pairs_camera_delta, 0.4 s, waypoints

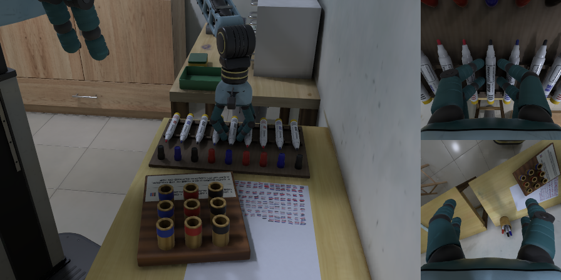R -151 -61 304, 0 86 51, 55 -43 72, 112, tips 19 -66 131, 19 66 131, -19 66 131, -19 -66 131. L 53 -20 934, 0 86 51, -99 -7 11, 21, tips 19 18 131, 19 -19 131, -19 -19 131, -19 18 131. Base. Camera 1241, 0 -86 -51

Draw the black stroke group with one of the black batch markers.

R: position x=-1 y=+1 z=+0 rotation rx=+0.0 ry=+0.0 rz=-0.1 | L: position x=+0 y=+1 z=+1 rotation rx=+0.5 ry=-0.4 rz=-0.3 grip=-21 thumb thumb_x=+0 thumb_y=-7 thumb_z=-1 index index_x=+0 index_y=+9 index_z=-2 middle middle_x=+0 middle_y=+9 middle_z=-2 ring ring_x=+0 ring_y=-10 ring_z=-3 | base forward=+0 left=+0 turn_left=+0.0
